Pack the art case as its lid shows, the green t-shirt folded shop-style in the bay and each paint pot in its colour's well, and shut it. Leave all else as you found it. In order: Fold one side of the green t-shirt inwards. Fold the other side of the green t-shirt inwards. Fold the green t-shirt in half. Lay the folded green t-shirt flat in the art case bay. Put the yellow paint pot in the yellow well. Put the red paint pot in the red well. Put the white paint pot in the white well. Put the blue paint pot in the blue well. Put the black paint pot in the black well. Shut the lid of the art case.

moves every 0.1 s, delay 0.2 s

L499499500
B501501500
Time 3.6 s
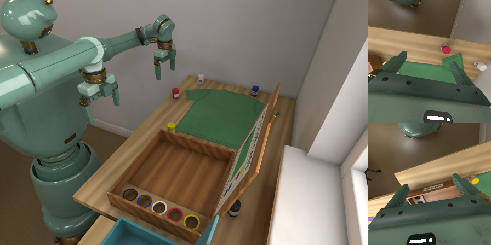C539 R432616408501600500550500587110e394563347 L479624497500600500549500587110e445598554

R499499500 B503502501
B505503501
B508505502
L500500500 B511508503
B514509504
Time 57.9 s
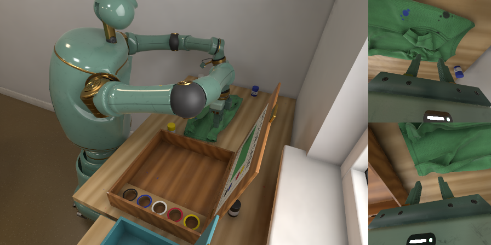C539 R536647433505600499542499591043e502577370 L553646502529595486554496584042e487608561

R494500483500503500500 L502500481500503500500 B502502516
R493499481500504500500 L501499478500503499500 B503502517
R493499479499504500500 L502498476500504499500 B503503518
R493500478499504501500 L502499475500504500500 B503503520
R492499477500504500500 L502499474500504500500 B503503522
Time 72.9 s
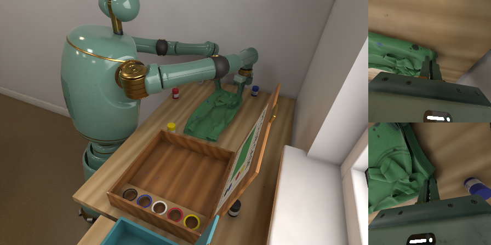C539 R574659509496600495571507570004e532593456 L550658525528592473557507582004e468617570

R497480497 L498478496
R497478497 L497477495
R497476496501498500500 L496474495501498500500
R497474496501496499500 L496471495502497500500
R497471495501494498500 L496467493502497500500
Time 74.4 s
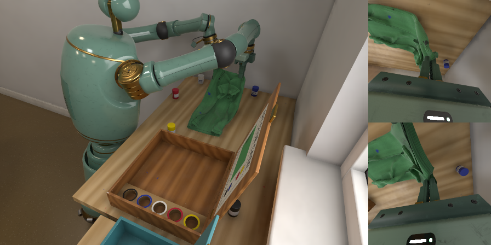C539 R568627497503600503555496583004e531573432 L541623510532593483548500588004e472594566

R486499474503497499500 L486498472
R490500482 L490499481
L496499494
R500500501500500500500
hold
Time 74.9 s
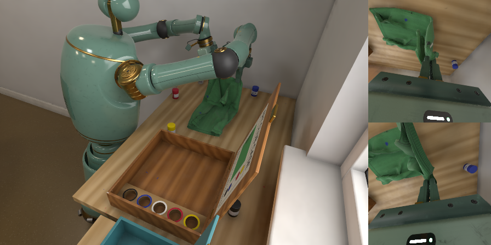C539 R563627488504600507552492585004e530573418 L536622500532593483548500588004e473591562

hold
hold
hold
hold
hold
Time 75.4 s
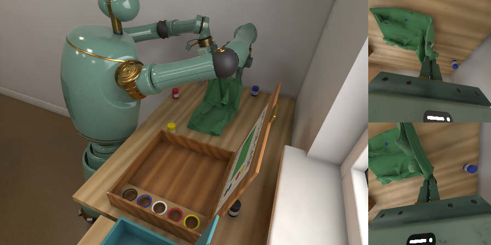C539 R563627488505600508552491585004e530573418 L536622500532593483548500588004e473591562

hold
hold
hold
hold
hold
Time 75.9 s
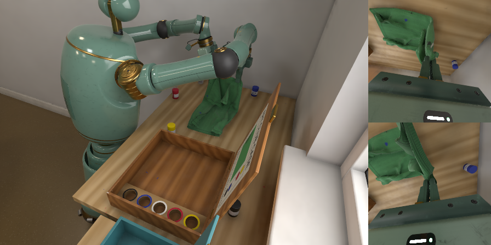C539 R563627488505600508552491585004e530573418 L536622500532593483548500588004e473591562

hold
hold
hold
hold
hold
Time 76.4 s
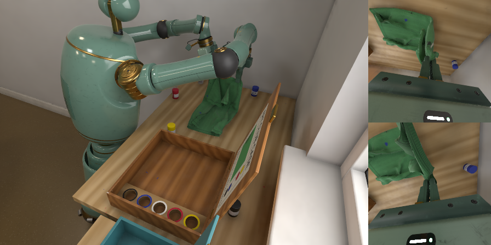C539 R563627488505600508552491585004e530573418 L536622500532593483548500588004e473591562

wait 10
R496500492504498498500 L494501491500499499500
R492501485507497497500 L490502483
R490501481509496497500 L488501479500499499500
R491502483509496497500 L487501481499499498500
R491502483509496498500 L487502482499499498500
R492501484508497498500 L488502483500499499500
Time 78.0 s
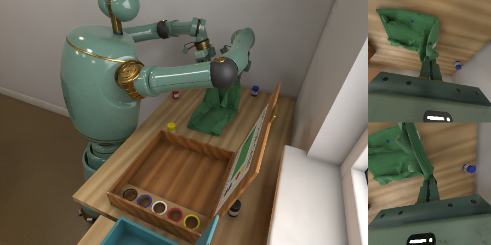C539 R560628481509598520547478586004e527578403 L531623492535592483546499589004e474591560

R495501489505498498500 L492501488
R498500496
hold
hold
hold
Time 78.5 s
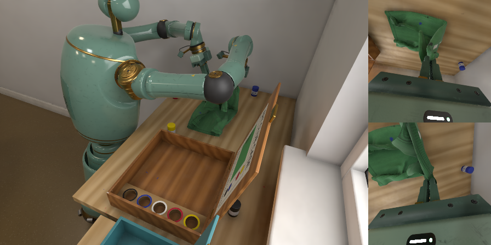C539 R558628476510596528544471585004e524581394 L528624487536592483545499589004e475590558

hold
R500500502 L499499502500499500500 B500500499
R500500504500499500500 L499499504 B500500497
R499499506 L498499505500499500500 B499499496
R499499507500499500500 L498499507500499500500 B499499494
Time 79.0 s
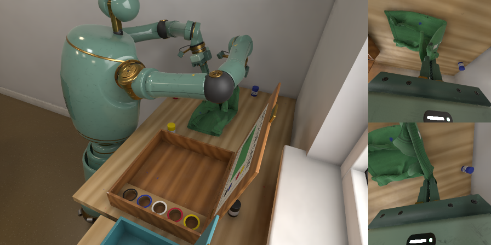C539 R558628476510596528544471585004e524581395 L528623487536592483545499589004e475590558

R500499509500498500500 L498499508500498500500 B499499492
R500499513 L498500511 B499498491
R499499515500498499500 L498500513500498500500 B499498489
R499499516500497499500 L498499513500497500500 B498498487
R499500518500497500500 L498499515500497500500 B498498486
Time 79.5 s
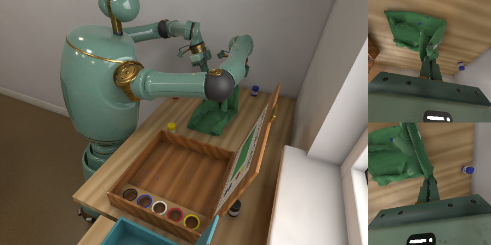C539 R558628477510596528544471585004e524580395 L528624487536592483545499589004e476590560

R499500520501497500500 L497499517500497500500 B498498485
R500500522501497500500 L498500520500496501500 B498497483
R500499523500496499500 L497499519500496501500 B497497482
R499499524500496499500 L497499520501496500500 B497497481
R498499526500496499500 L496499523501496500500 B497497480
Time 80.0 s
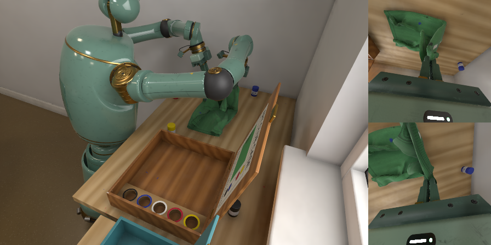C539 R558628477509596528544471585004e523579395 L528624487536592483545499589004e479589561

R499499528500496500500 L497500524500496501500 B497497479
R499499529501495500500 L497500524500496501500e493503519 B497497478
R499499529501495499500 L497499524500495500500 B497496477
R499499530500495499500 L497499525500495500500 B497496476
R499499530500495500500 L496499525501495500500 B497496476
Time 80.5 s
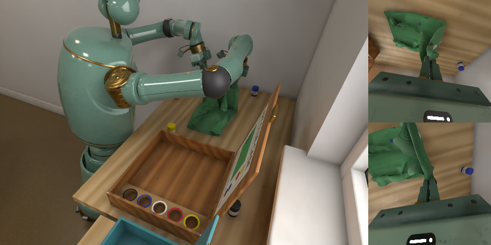C539 R557628477510596528543471585004e521578396 L528624488536592483545499590004e482590563

R499499532500495500500 L496500527501495501500 B497496476
R499499531501496499500 L497499526500495501500 B497497476
R499500531501495499500 L497499527500495500500 B497497476
R499499531500495499500 L496499527500495500500 B497496476
R499499531500495499500 L496499526500495500500 B496496476
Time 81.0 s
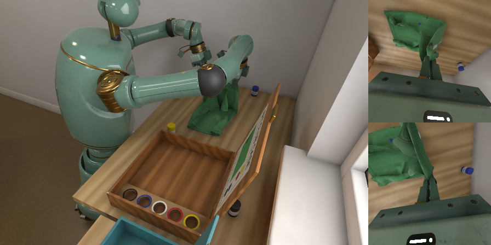C539 R557628477509596528543471585004e517578399 L528624488536592483544499590004e484589564

R499499530500495499500 L496499525501496500500e489503519 B496496476
R498499530500496500500 L496499525501496501500 B497496477
R499500530501496500500 L497500524500495501500 B497496477
R499501528501496499500 L497500524500495500500 B497497478
R499499526500496499500 L497499523500496500500 B497497479
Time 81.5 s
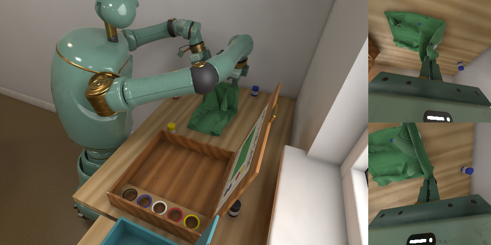C539 R557628477509596528544471585004e512579402 L528624488536592483545499589004e486590564

R499498526500496499500 L496499522500496500500 B497497480
R499499525500496499500 L497499520500496500500 B498497481
R499499523500496499500 L498499519501496501500 B498497482
R500500522500496500500 L498500518501497501500 B498497483
R499499520501497500500 L497499517500497500500 B498498485
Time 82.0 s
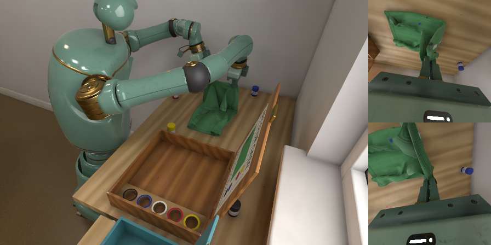C539 R557628477510596527543471585004e506579406 L528624488536592483545499590004e487590564

R499499518500497499500 L497499516500497500500 B498498486
R500499516500498499500 L497499514500497500500 B498498488
R500499513500498499500 L498499511 B498498489
R499499512 L498500510500498500500 B499498490
R500499510500498500500 L498500509 B499499492
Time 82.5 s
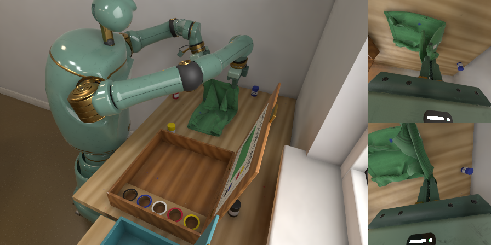C539 R557628477510596528543471585004e502581410 L528623488536592483545499589004e488590565

R500500508 L499499506 B499499494
R499500506 L499499505500499501500 B499499496
R500499502 B500500498
R500499501 L499499501
hold
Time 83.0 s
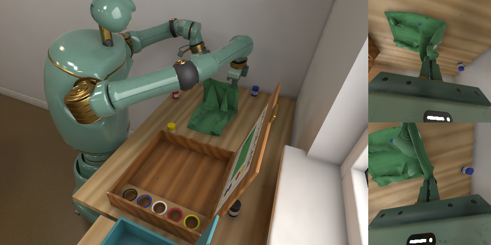C539 R557628477509596528544471585004e500581413 L528624488535592483545499589004e488590565

hold
hold
hold
hold
hold
hold
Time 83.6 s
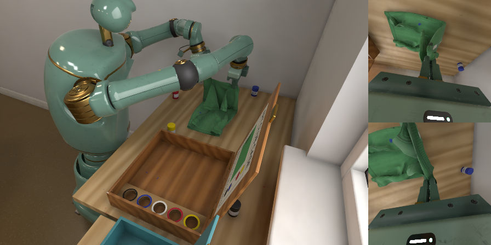C539 R557628477509596528544471585004e500581413 L528624488535592483545499589004e488590565

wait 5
R499500499 L499500499501500500500
R496503492502499500500 L495503492504499500500
R494506485505498500500 L492506485506499500500
R492507480506498500500 L491507480508499500500
R491508481506498500500 L491509481508499501500
R491508484506498501500 L491510483508499501500
R492509485506498501500 L492510484508499500500
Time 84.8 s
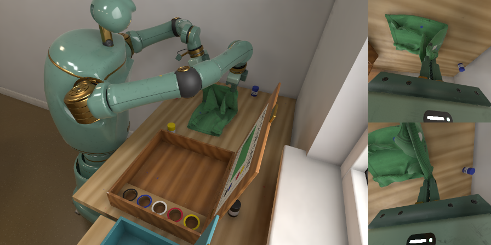C539 R555631471509594534542465584004e502583397 L525627481536593493543490590004e494585555

R493510484506498500500 L493510484508499500500
R493510485506498500500 L493510485508498500500
R493511486506498501500 L493511486508498500500
R494511487506498501500 L493511487508499500500
R494511488506498500500 L493512488508499500500
